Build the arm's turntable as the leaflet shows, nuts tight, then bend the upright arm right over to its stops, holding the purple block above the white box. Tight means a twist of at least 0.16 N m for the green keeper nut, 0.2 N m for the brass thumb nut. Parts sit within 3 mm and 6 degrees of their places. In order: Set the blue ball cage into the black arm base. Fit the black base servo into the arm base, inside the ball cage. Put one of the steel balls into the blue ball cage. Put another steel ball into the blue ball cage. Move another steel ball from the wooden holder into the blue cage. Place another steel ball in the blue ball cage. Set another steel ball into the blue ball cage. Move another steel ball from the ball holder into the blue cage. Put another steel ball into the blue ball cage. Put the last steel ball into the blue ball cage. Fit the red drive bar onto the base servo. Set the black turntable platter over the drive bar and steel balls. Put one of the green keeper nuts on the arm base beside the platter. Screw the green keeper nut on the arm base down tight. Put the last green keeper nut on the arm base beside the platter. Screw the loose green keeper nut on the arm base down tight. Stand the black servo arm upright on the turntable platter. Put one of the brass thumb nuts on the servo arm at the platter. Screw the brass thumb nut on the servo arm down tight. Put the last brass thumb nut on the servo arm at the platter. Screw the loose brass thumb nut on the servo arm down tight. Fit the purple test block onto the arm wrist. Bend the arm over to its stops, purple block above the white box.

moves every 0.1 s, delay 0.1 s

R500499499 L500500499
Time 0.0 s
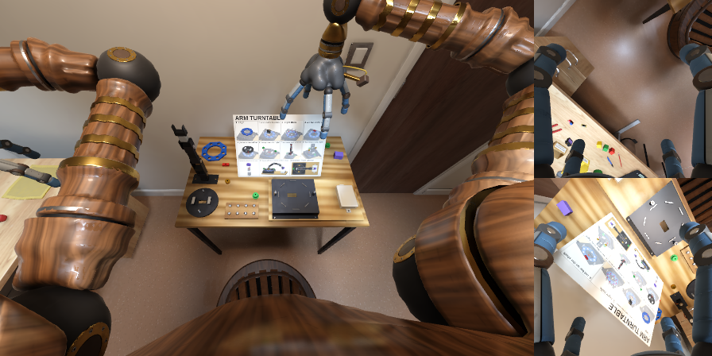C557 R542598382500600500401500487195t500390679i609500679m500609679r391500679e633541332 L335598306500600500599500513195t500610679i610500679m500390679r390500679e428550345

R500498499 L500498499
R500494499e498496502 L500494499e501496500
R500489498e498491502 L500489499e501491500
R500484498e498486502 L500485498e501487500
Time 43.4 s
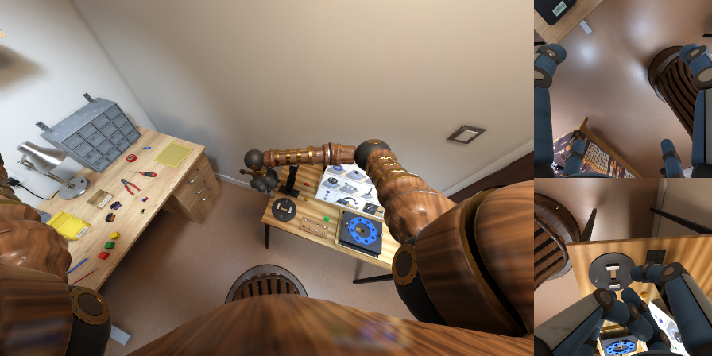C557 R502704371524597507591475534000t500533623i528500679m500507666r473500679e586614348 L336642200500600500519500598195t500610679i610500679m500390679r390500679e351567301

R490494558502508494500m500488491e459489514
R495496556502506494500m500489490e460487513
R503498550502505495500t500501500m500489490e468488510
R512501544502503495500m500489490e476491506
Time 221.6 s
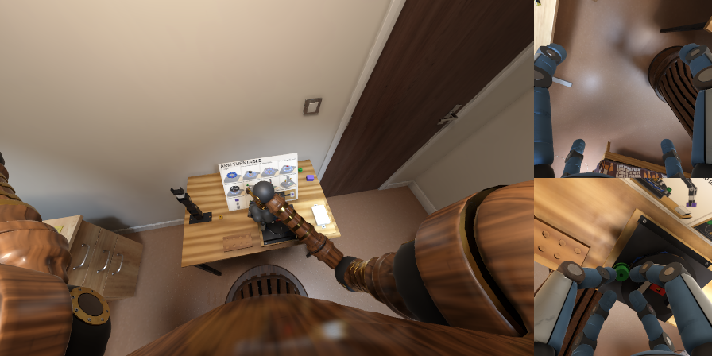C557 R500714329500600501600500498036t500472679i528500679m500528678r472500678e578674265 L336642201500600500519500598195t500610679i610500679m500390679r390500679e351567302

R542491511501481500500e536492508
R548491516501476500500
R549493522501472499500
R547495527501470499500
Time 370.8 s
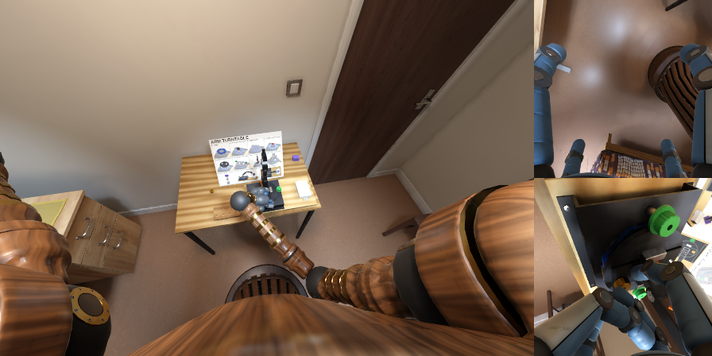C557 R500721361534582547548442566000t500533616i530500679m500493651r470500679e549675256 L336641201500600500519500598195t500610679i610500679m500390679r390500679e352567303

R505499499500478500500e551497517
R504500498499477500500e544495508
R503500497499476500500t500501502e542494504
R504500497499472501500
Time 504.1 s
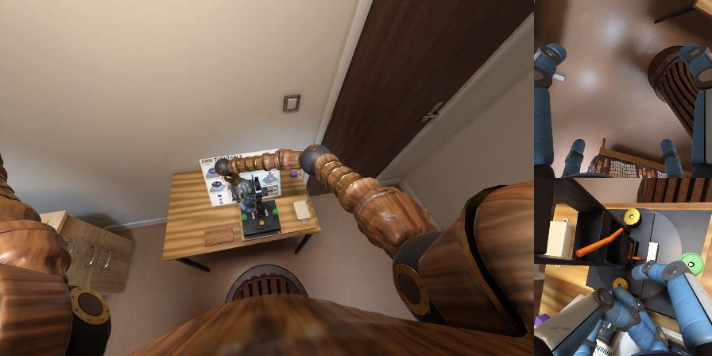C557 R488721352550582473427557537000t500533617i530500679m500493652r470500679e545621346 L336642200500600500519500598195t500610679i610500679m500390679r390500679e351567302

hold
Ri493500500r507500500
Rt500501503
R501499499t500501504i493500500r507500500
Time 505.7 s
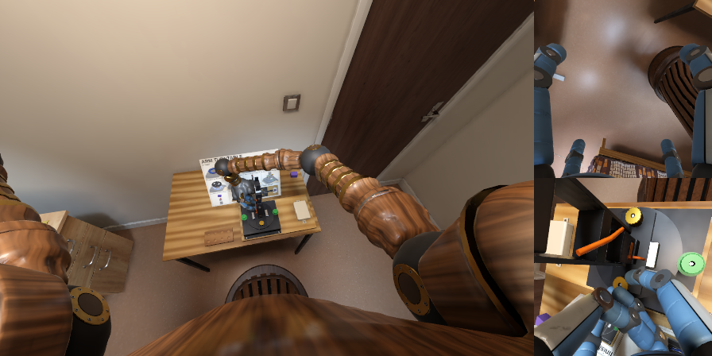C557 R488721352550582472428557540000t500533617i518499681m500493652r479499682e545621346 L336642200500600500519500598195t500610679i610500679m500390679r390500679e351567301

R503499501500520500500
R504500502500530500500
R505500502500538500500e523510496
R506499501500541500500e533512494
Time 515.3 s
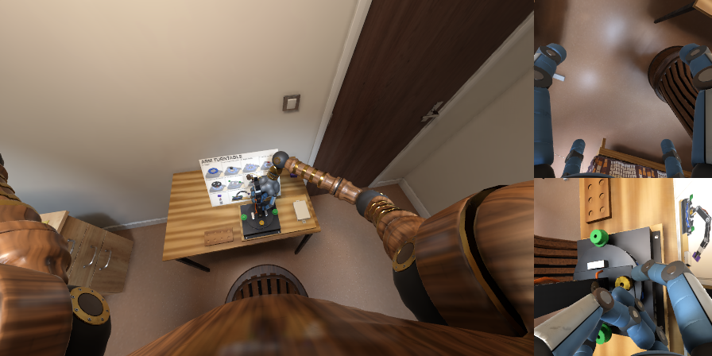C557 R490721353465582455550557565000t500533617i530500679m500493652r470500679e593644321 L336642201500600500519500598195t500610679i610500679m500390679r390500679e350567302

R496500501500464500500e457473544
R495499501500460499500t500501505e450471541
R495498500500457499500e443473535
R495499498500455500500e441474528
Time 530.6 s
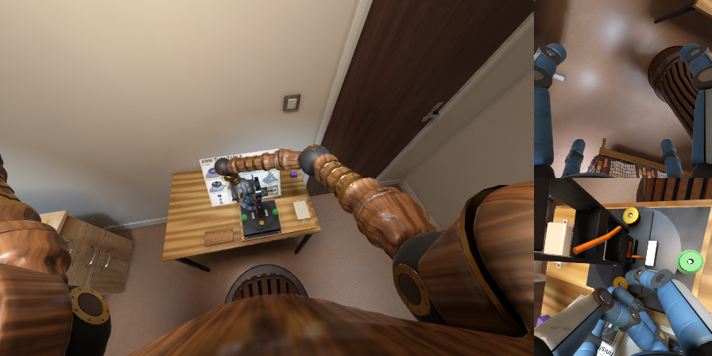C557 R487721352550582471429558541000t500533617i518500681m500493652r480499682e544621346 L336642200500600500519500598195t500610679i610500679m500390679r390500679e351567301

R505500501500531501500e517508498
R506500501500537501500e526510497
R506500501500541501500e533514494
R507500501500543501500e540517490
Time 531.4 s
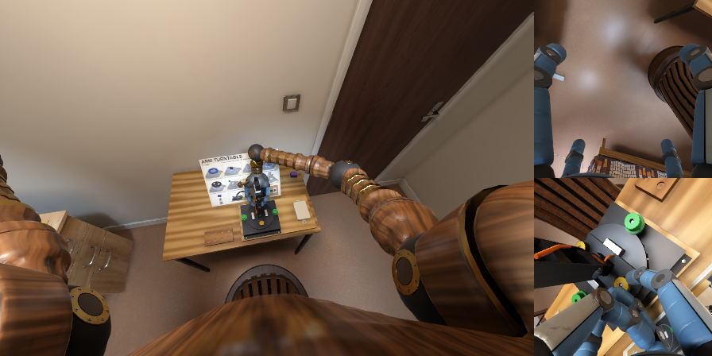C557 R489721353496582443507557582000t500533617i519500681m500493651r480500682e572632338 L336642200500600500519500598195t500610679i610500679m500390679r390500679e351567301

R506500496500541501500e547527460
R505500496500536501500e538525460
R504500496500529501500e527521465
R502500497500519501500
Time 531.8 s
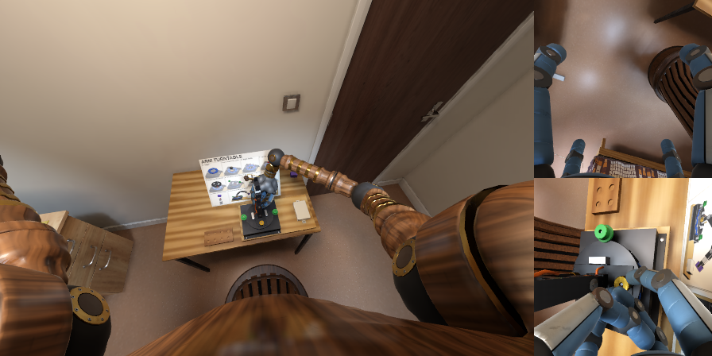C557 R489721353463582456553557563000t500533616i519500681m500493651r481500681e595646318 L336642200500600500519500598195t500610679i610500679m500390679r390500679e350567301

R501500498500509500500
hold
hold
hold
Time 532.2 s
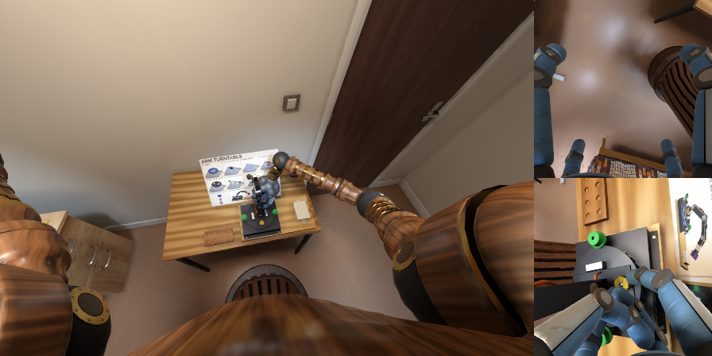C557 R490721352460582459558557558000t500533617i519500681m500493651r481500681e598647315 L336642201500600500519500598195t500610679i610500679m500390679r390500679e350567302

Rt500501503i507500500r493500500
Rt500501504
Ri507500500
Rt500501505i507500500r493500500
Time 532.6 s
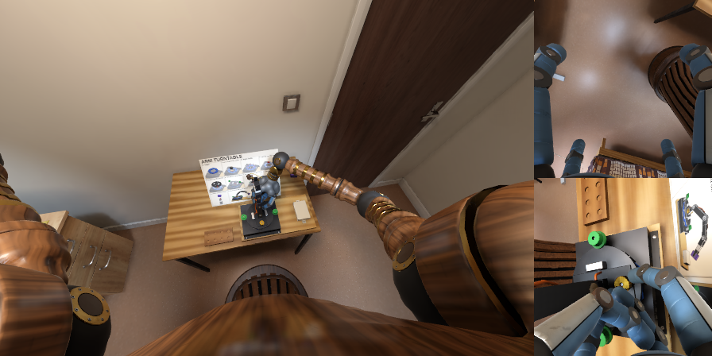C557 R489721352460582459558557558000t500533616i525500681m500493651r475500681e598647315 L336642200500600500519500598195t500610679i610500679m500390679r390500679e350567302

hold
Ri503500499r496500499
Rt500501502i501500499r499500499
Rr500500499
Rr500500499
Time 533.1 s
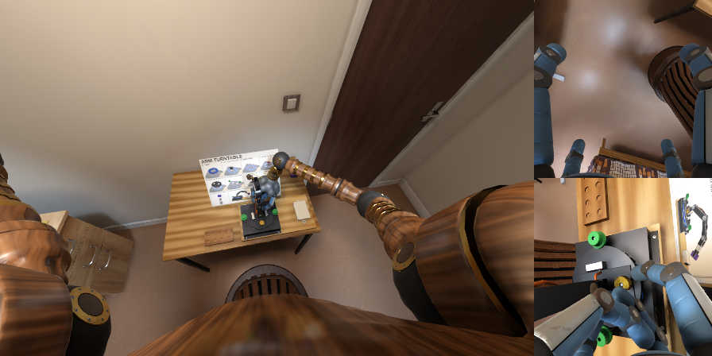C557 R490721352460582459558557558000t500533617i529500679m500493651r471500680e598647315 L336642200500600500519500598195t500610679i610500679m500390679r390500679e351567302

Rt500501503
Rt500501504
Rt500501505
R501499499500498500500
R500499500500489500500t500501505
R499500501500478501500
R497500501500469500500t500501502
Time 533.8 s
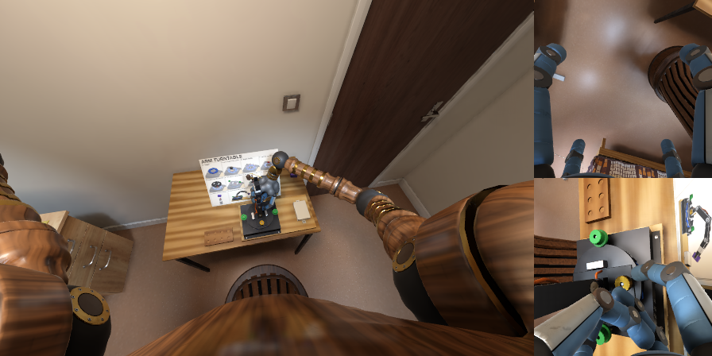C557 R489721353465582455550557565000t500533617i530500679m500493652r471500679e593644322 L336642201500600500519500598195t500610679i610500679m500390679r390500679e350567302

R496499501500464500500e457474543
R495499500500460500500e450471541
R495499499500457500500t500501503e443473535
R495499498501454500500t500501504e440475528
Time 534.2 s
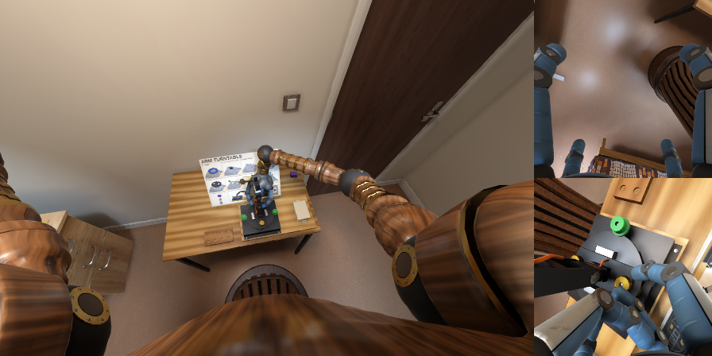C557 R489721352489582443514558580000t500533617i530500679m500493651r471500679e579636334 L336642200500600500519500598195t500610679i610500679m500390679r390500679e351567301

R495498498501453500500t500501505e441476521
R495498497501452499500e444479514
R496499496501452499500e451482509
R497500495501456500500t500501505e461485506
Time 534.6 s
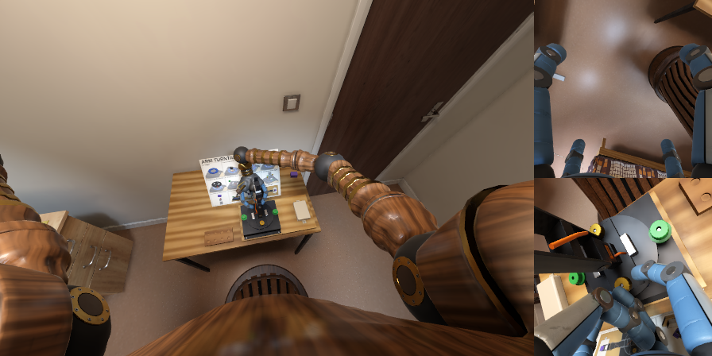C557 R488721352528582450458557570000t500533617i530500679m500493652r471500679e555626344 L336642200500600500519500598195t500610679i610500679m500390679r390500679e351567301

R498499496501465500500t500501502e473488504
R500499497501476500500
hold
R501500499500498500500t500501503
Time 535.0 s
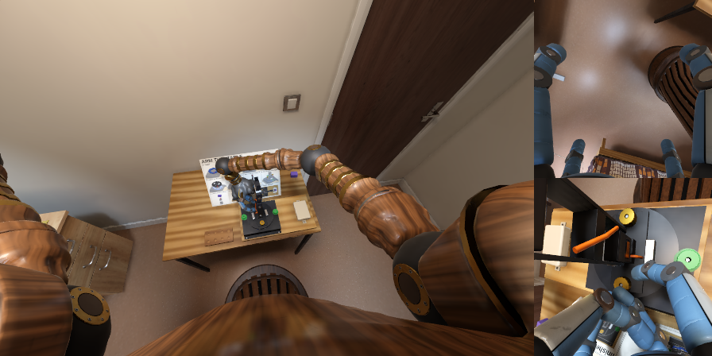C557 R487721352550582472428557539000t500533617i530500679m500493652r471500679e545621346 L336642200500600500519500598195t500610679i610500679m500390679r390500679e351567302

R501500499t500501504
Rt500501505
hold
Ri493500500r507500500
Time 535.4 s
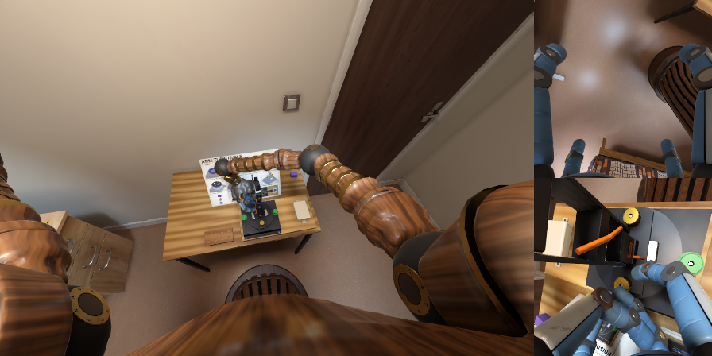C557 R487721352550582473427557538000t500533616i530500679m500493652r471500679e544621346 L336642200500600500519500598195t500610679i610500679m500390679r390500679e351567301

Rt500501505
Rt500501502i493500500r507500500
Ri493500500r507500500
Ri493500499r507500500
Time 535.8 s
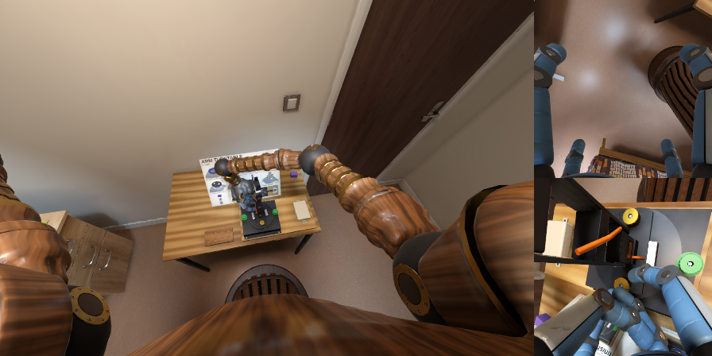C557 R487721352550582473427557538000t500533617i523500680m500493652r477500679e544621346 L336642200500600500519500598195t500610679i610500679m500390679r390500679e351567301

Rt500501503i491500498r508500499
Rt500501504i490500497r509499498
Ri489500496r511499496
Rt500501505i489500495
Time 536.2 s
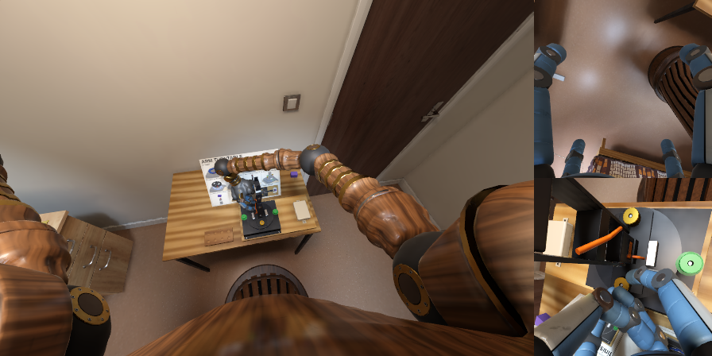C557 R487721352550582473427557538000t500533616i519500681m500493652r480500682e544621346 L336642200500600500519500598195t500610679i610500679m500390679r390500679e351567301

Rr511500495
hold
Rt500501502
hold
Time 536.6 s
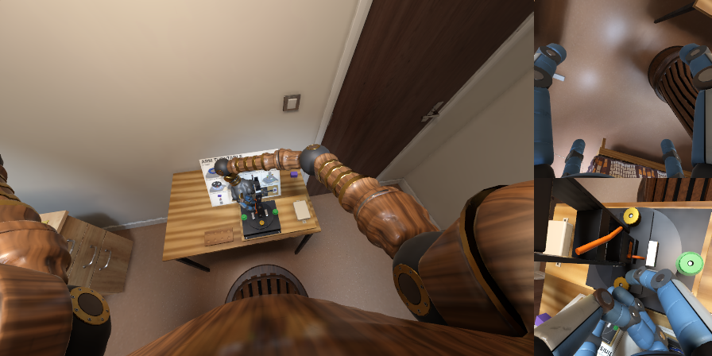C557 R487721352550582473427557538000t500533617i519500681m500493652r480500682e544621346 L336642200500600500519500598195t500610679i610500679m500390679r390500679e351567301

hold
R502500499500507500500
R502499500500516500500
R504499502500526500500
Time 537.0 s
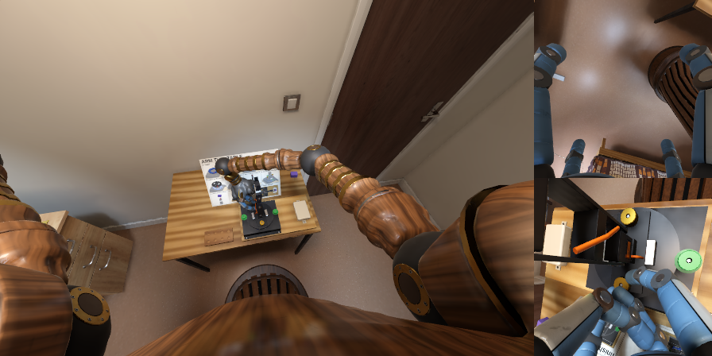C557 R487721352549582470430557543000t500533616i519500681m500493651r480500682e545621346 L336642200500600500519500598195t500610679i610500679m500390679r390500679e351567301

R505500502500534500500e520509497
R506500502500539500500e528511495
R506500502500542500500e536515491
R507500500500543501500e543518488
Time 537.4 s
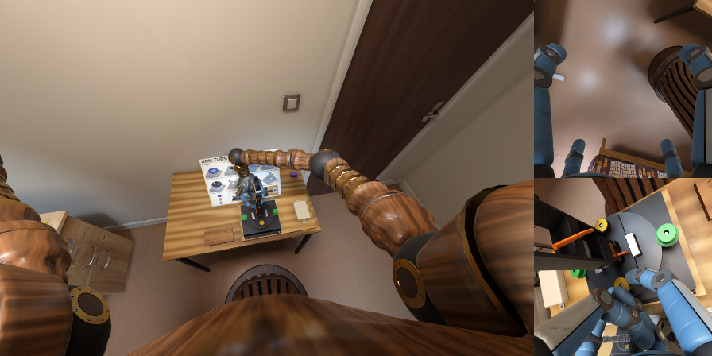C557 R488721352523582448468557576000t500533617i519500681m500493651r480500682e559627343 L336642200500600500519500598195t500610679i610500679m500390679r390500679e351567301

R507500499500543501500e548520483
R507500499500542501500e550523477
R507500498500542501500e550525470
R506500497500541501500e548526464
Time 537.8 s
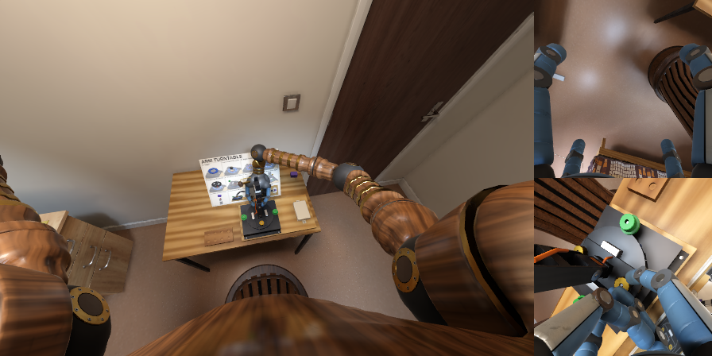C557 R489721353487582445520557580000t500533616i519500681m500493651r480501681e581637333 L336642200500600500519500598195t500610679i610500679m500390679r390500679e351567301

R506500497500539501500e543526459
R504500497500532501500e532523462
R503499497500524501500e521518469
R502499498500513501500
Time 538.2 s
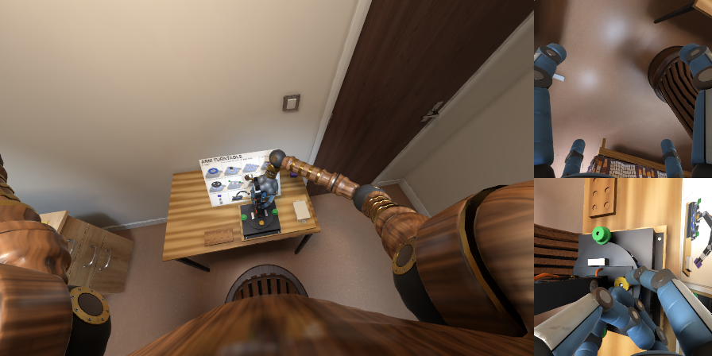C557 R489721353462582458555557561000t500533617i519500681m500493651r480501681e596646317 L336642200500600500519500598195t500610679i610500679m500390679r390500679e350567302

hold
R500500499500501500500
hold
hold
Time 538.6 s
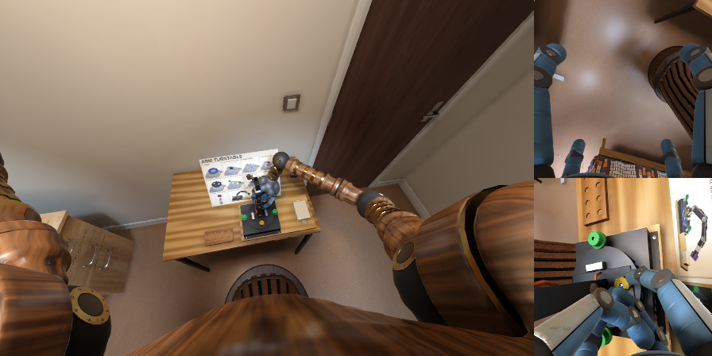C557 R489721352460582459558557558000t500533617i519500681m500493651r480501681e597648315 L336642200500600500519500598195t500610679i610500679m500390679r390500679e351567302

Rt500501504i507500500r493500500
hold
Rt500501505i507500500r493500500
Ri507500500r493500500
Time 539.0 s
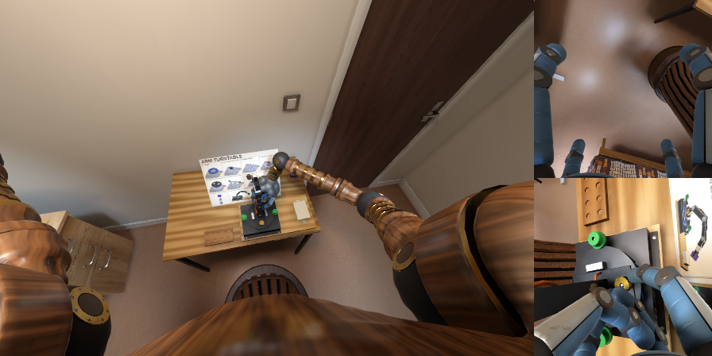C557 R489721352460582459558557558000t500533616i524500681m500493651r475501681e597648315 L336642200500600500519500598195t500610679i610500679m500390679r390500679e350567302

Rr496500499
Rt500501502i503500499
Rr499500499
hold
Rt500501503i500500499
Rt500501504r500499499
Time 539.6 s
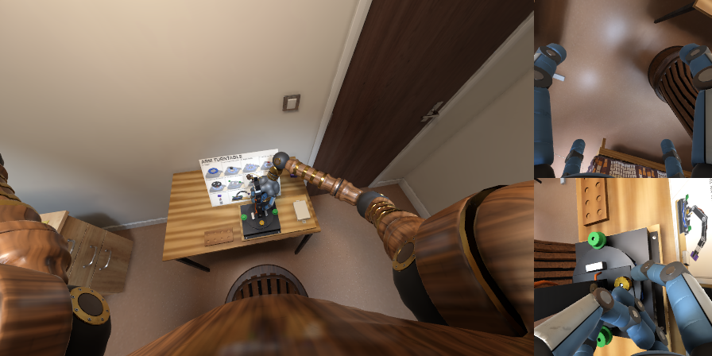C557 R489721352460582459558557558000t500533616i529500679m500493651r471500679e597648315 L336642200500600500519500598195t500610679i610500679m500390679r390500679e351567302

Rt500501505
hold
R501499499500498500500r499500500
R501500500500488500500t500501505
R499500501500477500500t500501502
R497499501500469500500
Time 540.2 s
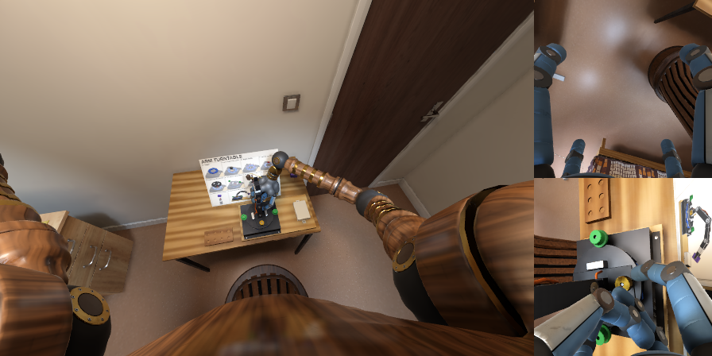C557 R489721353465582455550557565000t500533617i529500679m500493652r470500679e592644322 L336642201500600500519500598195t500610679i610500679m500390679r390500679e350567302

R496499501500464500500e458473543
R496499500500460500500t500501503e450471541
R495499499500457499500t500501504e443473535
R495499498501455499500t500501505e440475528
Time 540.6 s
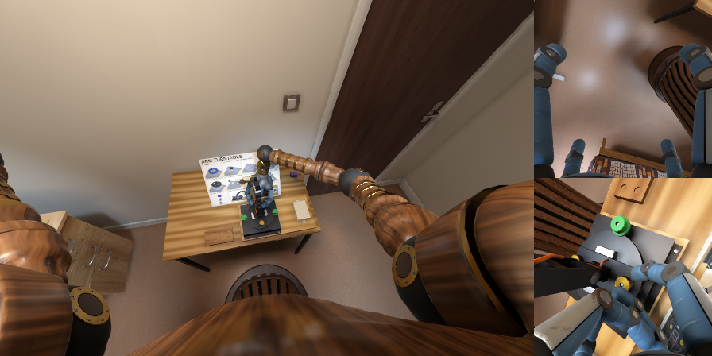C557 R489722352495582443507558581000t500533616i529500679m500493651r470500679e573633338 L336642200500600500519500598195t500610679i610500679m500390679r390500679e351567301

R495498498501453500500e441477521
R495498497500452500500e444479514
R496500496501452500500t500501505e450482509
R497500495501456499500t500501502e461485505
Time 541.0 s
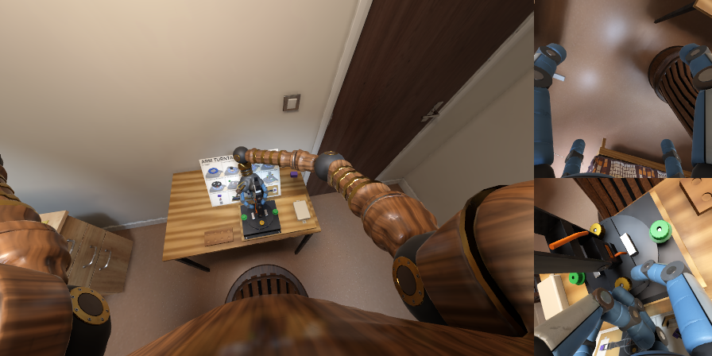C557 R488721352533582453451557566000t500533617i529500679m500493652r470500679e551624345 L336642200500600500519500598195t500610679i610500679m500390679r390500679e351567301

R499499495501465499500e472489503
R500499497501477500500
R501499499500489500500t500501503
R501500499500497500500t500501504
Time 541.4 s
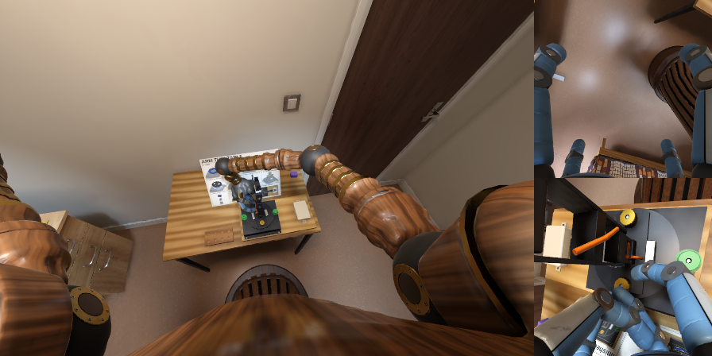C557 R488721352550582472428557539000t500533617i529500679m500493651r470500679e545621346 L336642200500600500519500598195t500610679i610500679m500390679r390500679e351567302

Rt500501505
hold
hold
Rt500501505i493500500r507500500
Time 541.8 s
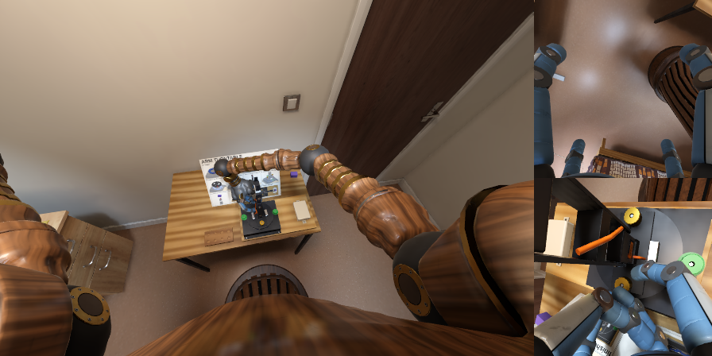C557 R487721352551582474427557537000t500533617i529500679m500493652r470500679e544621346 L336642200500600500519500598195t500610679i610500679m500390679r390500679e351567301

Rt500501502
Ri493500500r507500500
Ri493500500r507500500
Rt500501503i493500500r507500500
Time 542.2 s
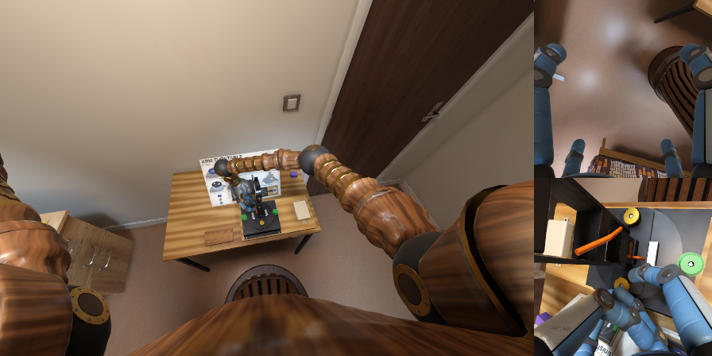C557 R487721352551582474427557537000t500533617i523500679m500493652r476500679e544621346 L336642200500600500519500598195t500610679i610500679m500390679r390500679e351567301

Rt500501504i492500499r508500499
Ri492500498r508500498
Rt500501505i490501497r510501497
Ri490501496
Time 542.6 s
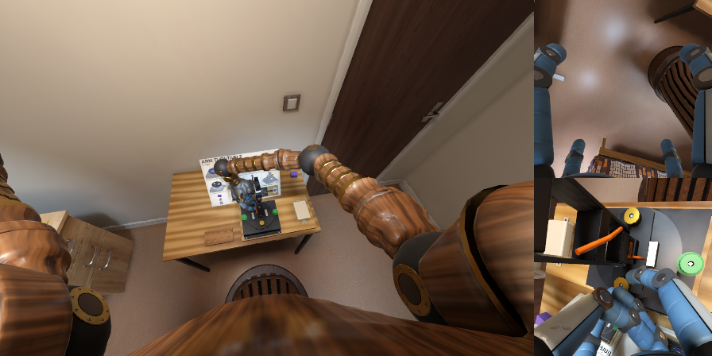C557 R487721352551582474427557537000t500533616i519500680m500493652r479500681e544621346 L336642200500600500519500598195t500610679i610500679m500390679r390500679e351567301

Rr511501496
Rt500501502
hold
R502500499500501500500
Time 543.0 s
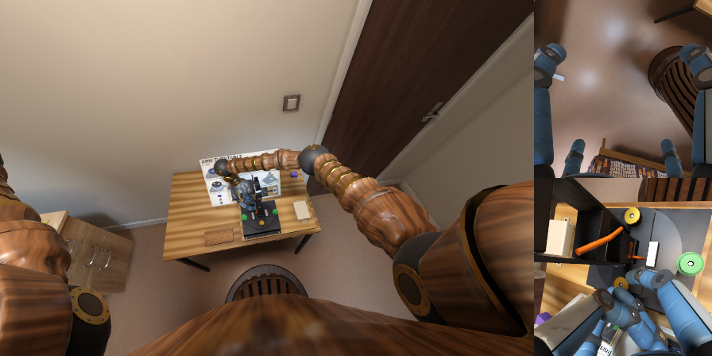C557 R487721352551582474427557538000t500533617i519500681m500493652r480500682e544621346 L336642200500600500519500598195t500610679i610500679m500390679r390500679e351567302

R502500499500508500500
R502500500500517500500
R504500501500528501500
R505500502500536501500e523510497
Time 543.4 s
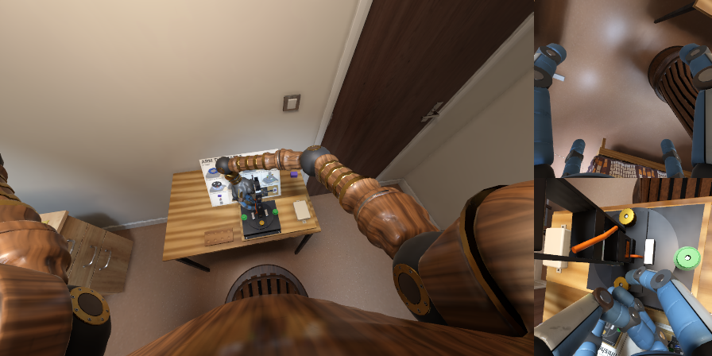C557 R487721352546582465435557550000t500533616i519500681m500493651r480500682e548623345 L336642200500600500519500598195t500610679i610500679m500390679r390500679e351567302

R506501502500540500500e529512495
R507501501500542500500e537516492
R507500500500543501500e545519487
R507500499499543501500e548520482
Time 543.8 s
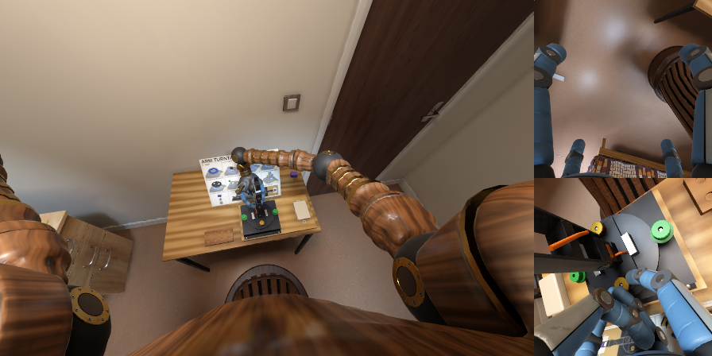C557 R488721352522582448469557576000t500533617i519500681m500493651r480501682e559627343 L336641200500600500519500598195t500610679i610500679m500390679r390500679e351567301

R508501498499543501500e551523475
R507501497500543501500e552526468
R506500497500542501500e549527462
R506500496500539501500e543527459
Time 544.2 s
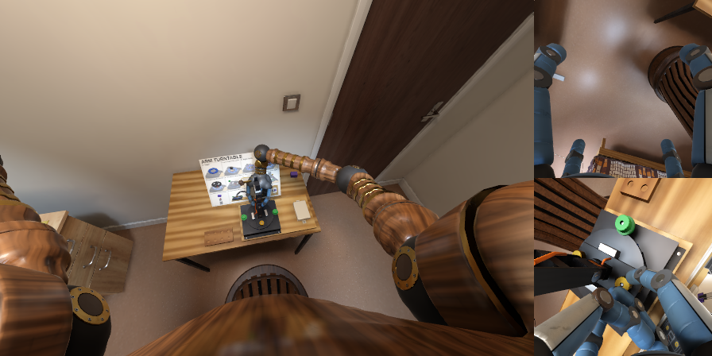C557 R489721352486582445521557580000t500533616i519500681m500493651r481501682e582637333 L336642200500600500519500598195t500610679i610500679m500390679r390500679e351567301

R505501496500532501500
R503500497499524501500
R501500498499513500500
R500500498500504500500
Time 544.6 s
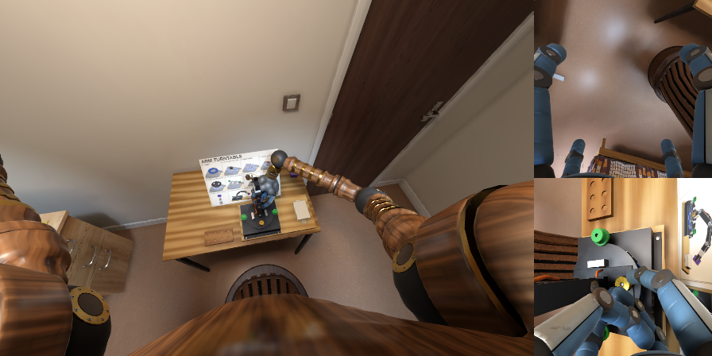C557 R489721353460582458557558559000t500533617i520500681m500493651r481501682e597647316 L336641200500600500519500598195t500610679i610500679m500390679r390500679e350567302

hold
R501500499
Rt500501503i504500500r497500500
Rt500501504i507500500r493500500
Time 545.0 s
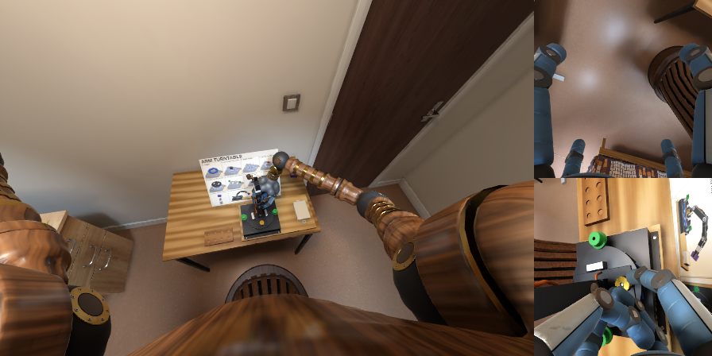C557 R489721352460582459557557559000t500533617i520500681m500493651r481501682e597647315 L336642201500600500519500598195t500610679i610500679m500390679r390500679e351567302

hold
Rt500501505i507500500r493500500
Ri504500499r493500500
Rr495499499
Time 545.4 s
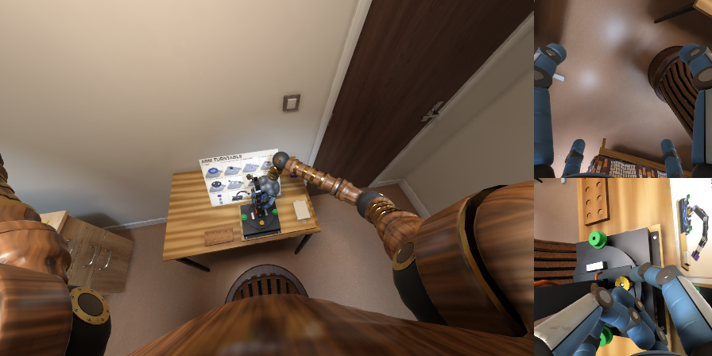C557 R489721352460582459557557559000t500533617i527500681m500493651r473501681e597647315 L336642200500600500519500598195t500610679i610500679m500390679r390500679e351567302

Rt500501502i501500498
Ri501500499r500499498
Ri501500499
Rt500501503
Rt500501504
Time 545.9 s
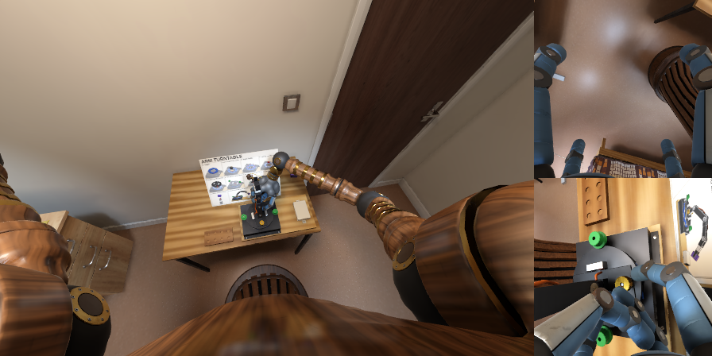C557 R489721352460582459557557559000t500533616i529500679m500493651r471500679e597647315 L336642200500600500519500598195t500610679i610500679m500390679r390500679e351567302

Rt500501505
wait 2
R500500500500491500500t500501505
R499501501500480500500t500501502
R497500501500470500500e468477540
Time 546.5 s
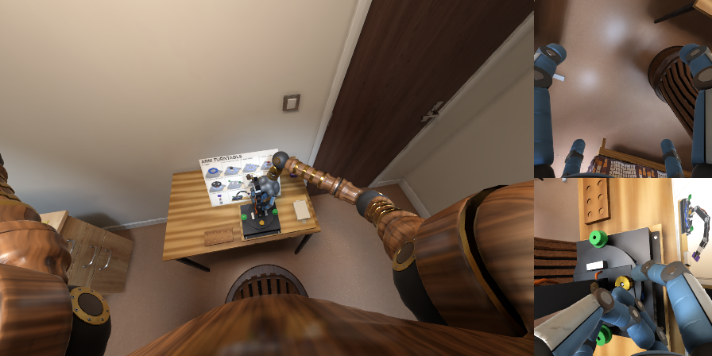C557 R489721353464582455551557564000t500533617i529500679m500493652r471500679e593645321 L336641201500600500519500598195t500610679i610500679m500390679r390500679e350567302

R496500501500464500500
R496499501500462500500t500501503
R496499499500459500500t500501504e447473535
R495499498501457500500t500501505e443473530
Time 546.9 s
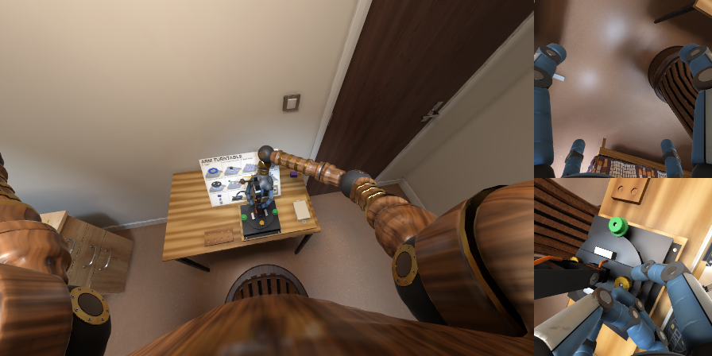C557 R489722352492582443511558581000t500533616i529500679m500493651r471500679e574634337 L336642200500600500519500598195t500610679i610500679m500390679r390500679e351567301

R495498498501454500500e441476523
R495499497501453499500e443479516
R496499496501452499500t500501505e448481511
R497499495501454500500t500501502e457484507
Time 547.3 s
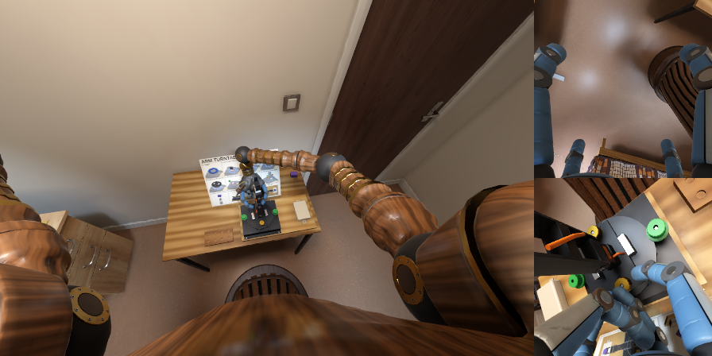C557 R488721352526582449462557573000t500533617i529500679m500493652r471500679e557626343 L336642200500600500519500598195t500610679i610500679m500390679r390500679e351567301

R498499496501462500500e469488504
R499499496501472500500e479492502
R500500497500485500500t500501503
Rt500501504
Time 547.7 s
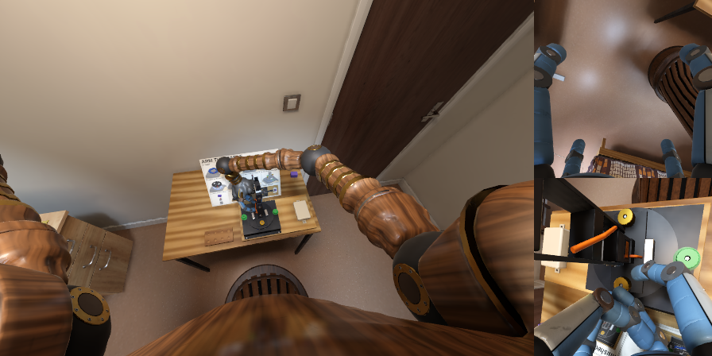C557 R487721351550582473427557538000t500533617i529500679m500493651r471500679e544621346 L336642200500600500519500598195t500610679i610500679m500390679r390500679e351567302

Rt500501505
R501499499
Ri493500500r507500500
Rt500501505i487500494r513500494
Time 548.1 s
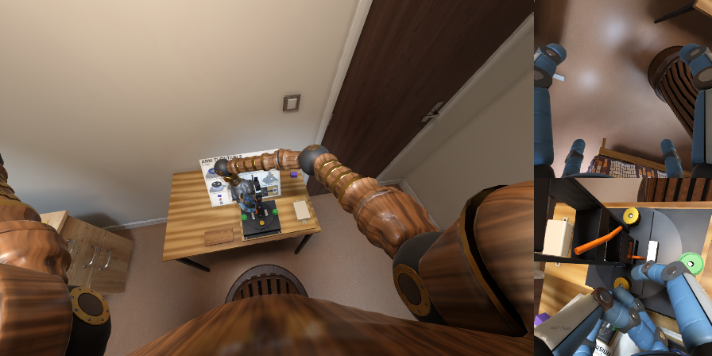C557 R487722352551582473427557537000t500533617i529500679m500493652r471500679e544621346 L336642200500600500519500598195t500610679i610500679m500390679r390500679e351567301

Rt500501502i486500493r514500493
Ri486500492r514500492
Ri486500492r514500492
Rt500501503
